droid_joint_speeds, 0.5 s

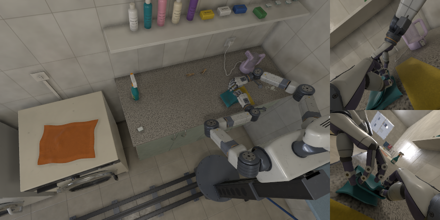R joints 76 40 -96 67 -25 57 85, 600 -129 55, 1 43 -90, 2 90 43, 1, tips 16 37 126, 22 53 127, 4 51 126, -13 47 122, -28 48 110. L joints 51 1 -88 99 -19 -89 88, 520 -149 62, 55 -12 -82, -83 4 -56, 18, tips 25 -36 125, 21 -51 123, 4 -86 126, -12 -86 122, -27 -88 109. Torso joints 753. Base. Camera 123 729 1196, 37 -23 -90, -34 -94 10

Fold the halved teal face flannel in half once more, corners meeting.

[0.04, 0.03, -0.01, 0.12, -0.02, -0.06, 0.07, 1.00, 0.000, 0.000, 0.000, 0.000, 0.000, 0.000, 0.000, 0.000, 0.000, 0.000, 0.000, 0.000, 0.000, 0.000, 0.000, -0.03, 0.18, 0.03, 0.26, -0.01, 0.04, 0.02, 0.97, 0.000, 0.000, 0.000, 0.000, 0.000, 0.000, 0.000, 0.000, 0.000, 0.000, 0.000, 0.000, 0.000, 0.000, 0.000, 0.000, 0.000, 0.000, 0.000]
